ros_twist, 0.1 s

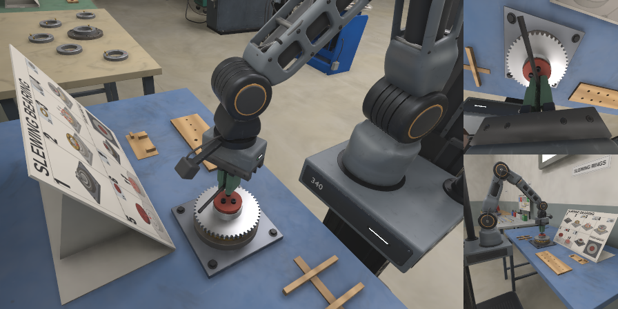R 427 -76 115, 1 1 -100, 40 -92 0, 5. Base. Camera 652 214 482, -47 -61 -63, -83 55 8

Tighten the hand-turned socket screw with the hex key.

twist: {linear: {x: -0.001, y: 0.000, z: 0.016}, angular: {x: 0.00, y: 0.00, z: 0.00}}
gripper: {position: 0.000}
cmd_vel: {linear: {x: 0.000, y: 0.000}, angular: {z: 0.00}}
